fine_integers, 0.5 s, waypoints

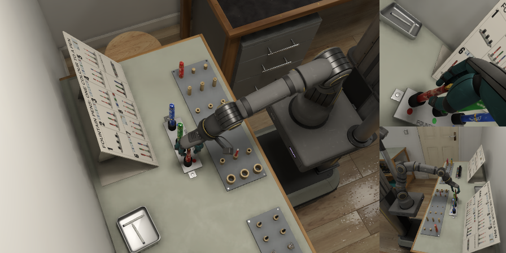R 559 49 963, -2 2 -100, 97 -25 -2, 21, tips 13 22 104, 17 56 105, 3 56 105. Base. Camera 776 476 2148, -19 -39 -90, -92 38 3
55880,4873,96319,-24677,-19051,94,2112,1306,2243,10434,1728,5625,10547,313,5606,10488,0,0,0

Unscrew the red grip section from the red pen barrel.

56335,4772,96497,-31159,-3915,9,2104,1314,2173,10433,1727,5636,10548,312,5598,10491,3,3,1
